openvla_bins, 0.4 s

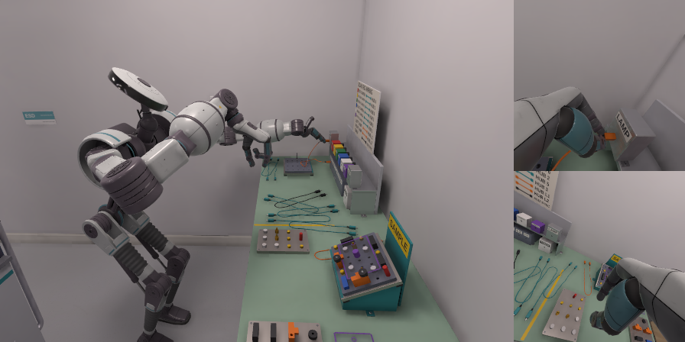R 5 -32 1140, 4 92 40, 96 7 -26, 13, tips 22 35 153, 23 81 155, 8 54 93. L 436 -206 1997, 80 54 24, 1 40 -92, 0, tips 19 -44 153, 25 -67 156, 9 -55 83. Base. Camera 786, -4 -92 -40

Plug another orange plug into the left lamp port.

128 128 128 128 128 128 28 128 128 128 128 128 128 128 128 128 128 128 128 128 128 128 26 128 133 129 127 120 127 128 128 132 128 128 128
